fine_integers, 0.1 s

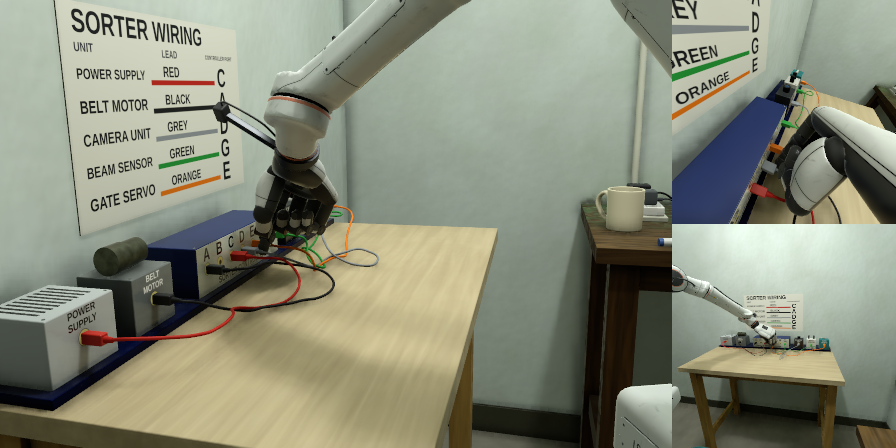R 530 -586 55, 36 -14 -92, -39 -92 -1, 0, tips 30 62 114, 24 69 177, 9 62 106, -14 57 94, -31 55 85. Base. Camera 512 452 303, -9 -97 -20, -99 10 -3
53048,-58592,5512,29516,-6050,6030,0,2996,6234,11416,2413,6943,17732,869,6222,10555,-1426,5704,9401,-3147,5525,8483,0,0,0

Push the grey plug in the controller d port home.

53122,-58637,5473,29515,-6052,6030,0,2991,6247,11422,2449,6860,17675,875,6164,10578,-1427,5705,9390,-3117,5546,8518,-2,0,-3
